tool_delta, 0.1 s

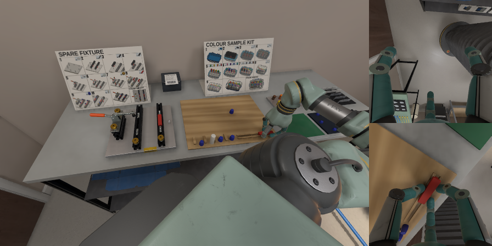R 389 524 396, 0 100 0, 13 0 -99, 27, tips 0 -22 148, 18 11 147, -19 11 147. L -438 226 -94, 0 100 0, 73 0 68, 142, tips 0 82 147, 71 -41 147, -71 -41 147. Base. Head -43 49. Camera 550, 0 75 66, 100 0 0

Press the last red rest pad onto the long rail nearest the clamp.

R500500501500500500482t500500499i495497499m505497500 L500500500500500500500 B500500500
